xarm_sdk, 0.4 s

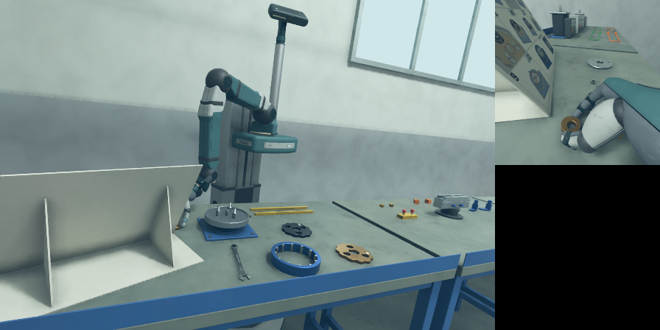R 215 -501 14, 56 -28 -78, -44 -90 0, 17, tips 16 25 124, 16 68 125, 7 44 63. Base. Camera 1010 -874 404, -75 63 -18, 63 77 10
arm.set_servo_cartesian([214.8, -500.8, 13.9, 179.9, -38.4, -26.1])
arm.set_gripper_position(146)
arm.move_thumb(16.2, 24.6, 124.2)
arm.move_index(15.5, 67.7, 125.5)
arm.move_middle(6.6, 44.5, 63.4)
base.move(0.0, 0.0, 0.0)

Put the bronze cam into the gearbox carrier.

arm.set_servo_cartesian([214.8, -500.7, 14.2, 180.0, -37.7, -25.9])
arm.set_gripper_position(241)
arm.move_thumb(15.2, 17.4, 124.2)
arm.move_index(14.6, 76.2, 125.3)
arm.move_middle(6.6, 43.5, 70.2)
base.move(0.2, 0.0, 0.0)
